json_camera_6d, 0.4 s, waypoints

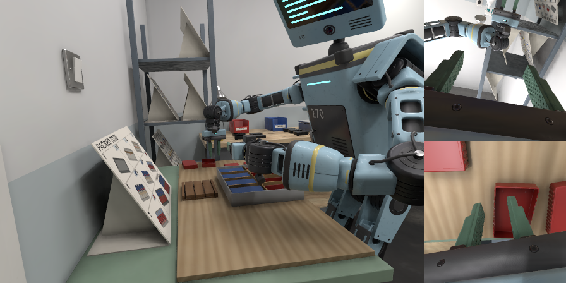R 13 62 1259, 5 99 16, -95 10 -29, 32. L 102 11 845, -13 -15 98, -99 7 -12, 82. Base. Camera 344, -5 -99 -16
{"right": {"position": [0.013, 0.062, 1.259], "rotation": [0.297, 0.139, -0.945, -0.953, 0.098, -0.286], "gripper": 0.032}, "left": {"position": [0.102, 0.011, 0.845], "rotation": [0.051, 0.986, 0.162, -0.991, 0.071, -0.117], "gripper": 0.082}, "base": [0.000, 0.000, 0.000]}

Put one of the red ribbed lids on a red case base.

{"right": {"position": [-0.016, 0.070, 1.294], "rotation": [0.062, 0.158, -0.985, -0.997, 0.062, -0.052], "gripper": 0.035}, "left": {"position": [0.102, 0.011, 0.845], "rotation": [0.051, 0.985, 0.162, -0.991, 0.071, -0.117], "gripper": 0.082}, "base": [0.000, 0.000, 0.000]}
